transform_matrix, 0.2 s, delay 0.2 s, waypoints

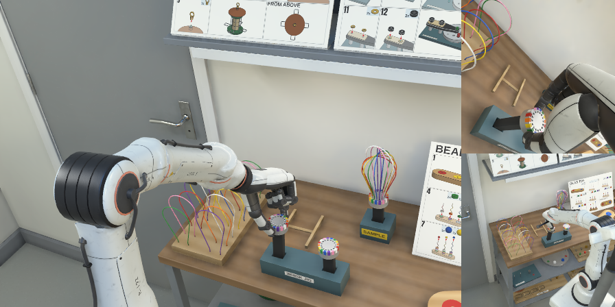R 540 -186 149, -11 -25 -96, 90 -43 1, 27, tips 21 33 177, 22 99 178, 9 64 89, -15 61 79, -31 60 72. Base. Camera -477 -362 1098, 79 21 -57, 15 -98 -14
matrix: 0.413 0.904 -0.112 0.540 0.869 -0.428 -0.249 -0.186 -0.273 0.005 -0.962 0.149; gripper: 0.027; thumb: 0.021 0.033 0.177; index: 0.022 0.099 0.178; middle: 0.009 0.064 0.089; ring: -0.015 0.061 0.079; little: -0.031 0.060 0.072
base: 0.000 0.000 0.000

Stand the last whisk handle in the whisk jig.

matrix: 0.414 0.903 -0.112 0.542 0.868 -0.429 -0.249 -0.180 -0.273 0.006 -0.962 0.146; gripper: 0.012; thumb: 0.022 0.045 0.175; index: 0.023 0.087 0.176; ring: -0.015 0.062 0.079; little: -0.030 0.059 0.073
